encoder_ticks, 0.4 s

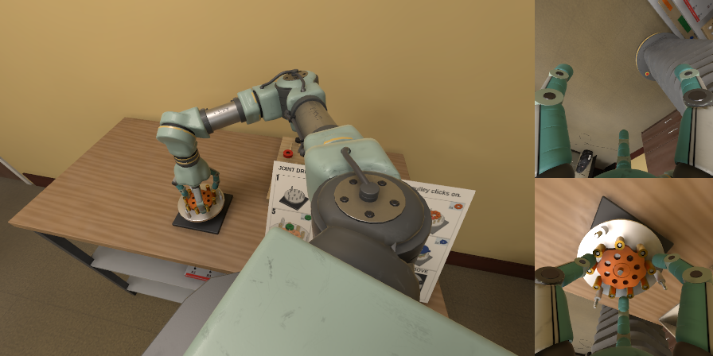R joints 78 58 -92 107 -129 96 2, 456 -318 81, 0 0 -100, -94 -34 0, 87, tips 0 -51 147, 45 26 146, -44 25 147. L joints 112 60 -74 122 -119 146 -79, 346 292 384, 0 0 -100, 0 -100 0, 142, tips 0 82 147, 71 -41 147, -71 -41 147. Torso joints 444. Base. Head -58 48. Camera 67 -67 628, 35 -57 -74, -85 -53 0
2937,2705,998,3270,579,3139,2069,87,0,-51,147,45,26,146,-44,25,147,3323,2734,1201,3441,691,3713,1147,142,0,82,147,71,-41,147,-71,-41,147,444,0,0,2048,1386,2594

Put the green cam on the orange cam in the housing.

2967,2723,1000,3287,590,3169,2049,63,0,-39,147,33,20,146,-33,19,147,3323,2734,1201,3441,692,3713,1147,142,0,82,147,71,-41,147,-71,-41,147,444,0,0,2048,1387,2594
